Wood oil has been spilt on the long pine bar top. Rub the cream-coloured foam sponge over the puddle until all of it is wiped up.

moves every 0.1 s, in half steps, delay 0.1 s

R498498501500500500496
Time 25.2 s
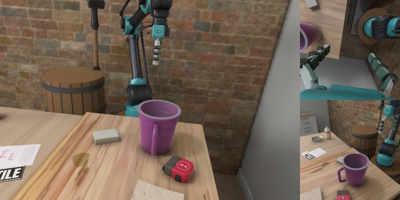C524 R511557489500600500510500599116

R492502490500498500500
R480508475500496500489
R467512457500492500500
R457518439500488500487
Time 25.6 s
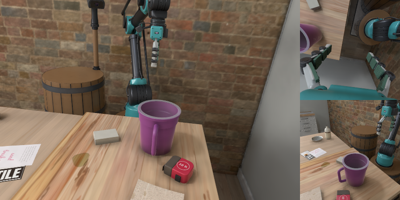C524 R508558485500600500508500600105

R449522429500488500500
R443522425499488503488
R442524423499486503500
R442524423498486501493
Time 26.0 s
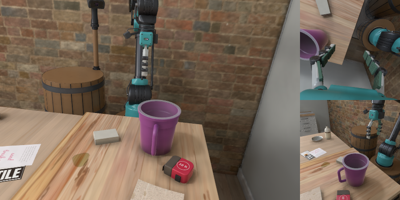C524 R497563469501600501498499600088

R442526423498486501500
R444530422497486503500
R445536424497486503500
R446542428499486503500
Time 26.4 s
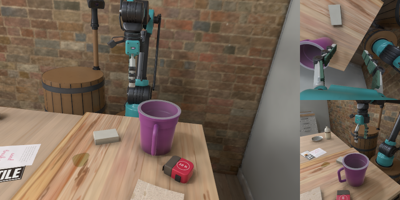C524 R484570452501600500487500599085

R449548431499486503500
R453552434499486503500
R455558440498486501500
R459560445498486501500
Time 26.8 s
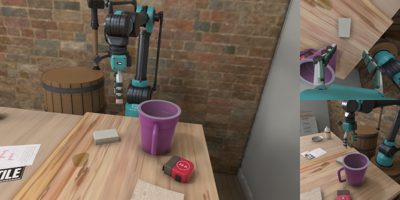C524 R473582437501600501476499597085

R464556454499488503500
R472552463499490503500
R480542473498492501500
R485530482498494501500
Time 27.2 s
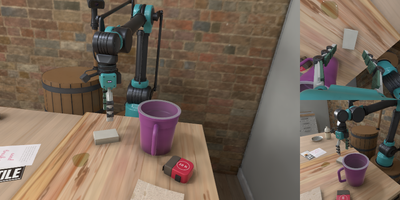C524 R466595427500600501467500595085

R490518489498496501500
hold
hold
hold
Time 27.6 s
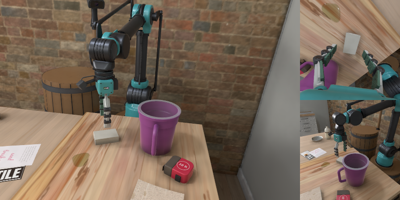C524 R464599425500600500465500594085

hold
hold
R499496504
hold
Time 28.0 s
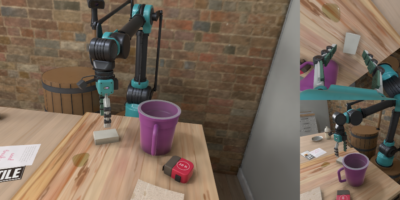C524 R464599425500600500465500594085

hold
hold
R499512504
R500530506
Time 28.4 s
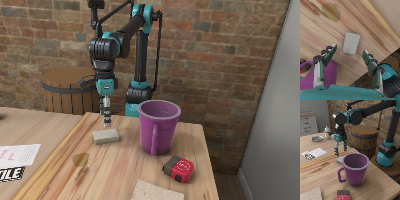C524 R464599425500600500465500594085

R498544507500498500500
R498552507
R499548504
R499540503
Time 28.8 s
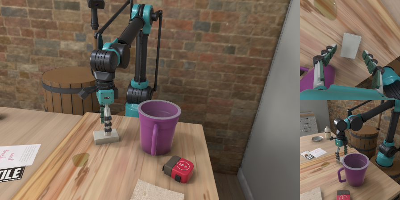C524 R464610426500600500464500593085

R499530503
R499520503
R499508503
R499500503
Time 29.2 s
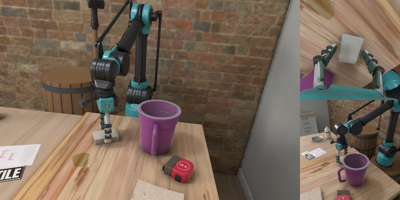C524 R464616426500600500464500593085

R501498502500500500460
R501498502500500500460
R499498503500500500460
R499496503500500500460
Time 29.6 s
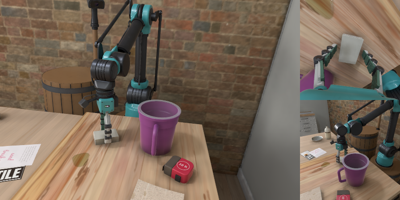C524 R464617426500600500464500593080

R501496502500500500466
R501498502
hold
R499498503500500500497
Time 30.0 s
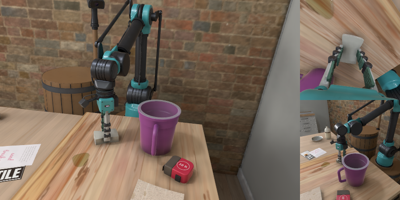C524 R464616426500600500464500593042

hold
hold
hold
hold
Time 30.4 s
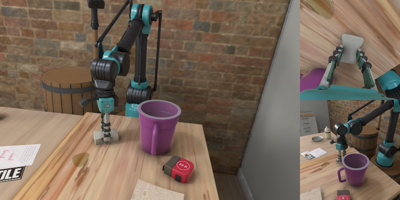C524 R464616426500600500464500593040

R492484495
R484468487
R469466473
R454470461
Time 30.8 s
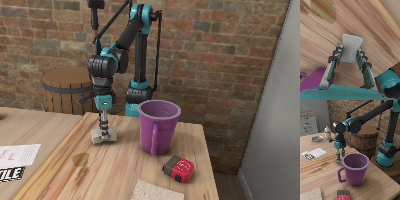C524 R461612424500600500464500593043

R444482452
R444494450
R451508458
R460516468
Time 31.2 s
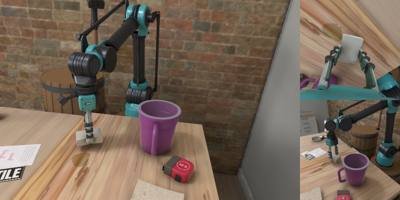C524 R449610413500600501464500593054

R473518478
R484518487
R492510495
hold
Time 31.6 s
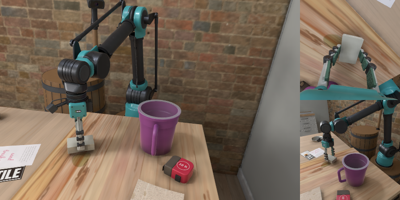C524 R444614408500600500464500593057

hold
hold
hold
R501510497
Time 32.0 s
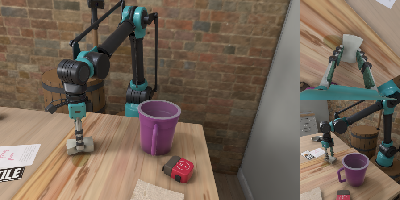C524 R444614408500600500464500593040

R505520490
R509516478
R514506467
R520502455
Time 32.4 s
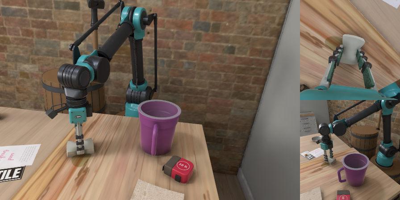C524 R445617405500600500465499594040

R522502445
R522502439
R523500441
R518500449
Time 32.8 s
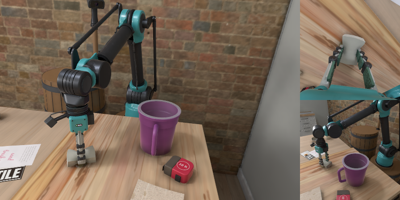C524 R450617392499600501464499593040

R512500462
R501500491
R490500521
R484500538
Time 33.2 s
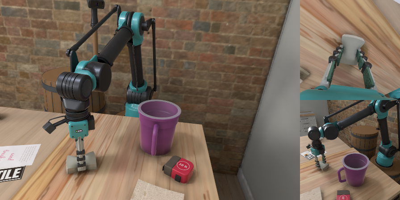C524 R451618387500600501464499593040

R479500548
R479498554
R481498554
R485500546
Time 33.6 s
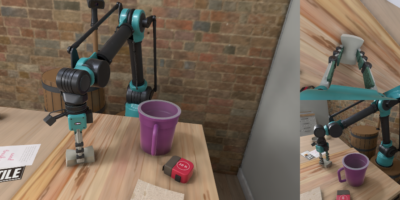C524 R447617397500600500464500593040

R489500534
R500500506
R513500476
R521500454
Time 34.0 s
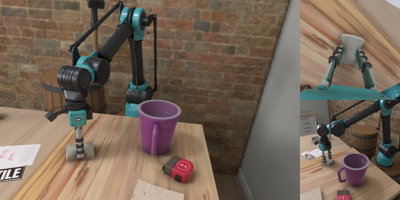C524 R447617400500600500464500593040

R526500442
R527500435
R525500435
R521500446
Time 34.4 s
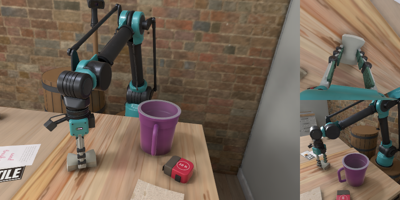C524 R452617387499600501464499593040

R513500461
R501500491
R489498523
R480498545
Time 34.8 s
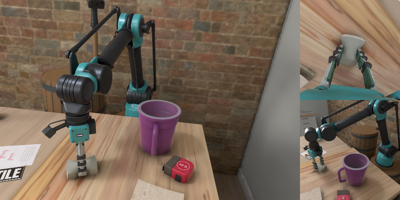C524 R453618382500600501464499593040

R476500558
R473500565
R472498568
R473500567
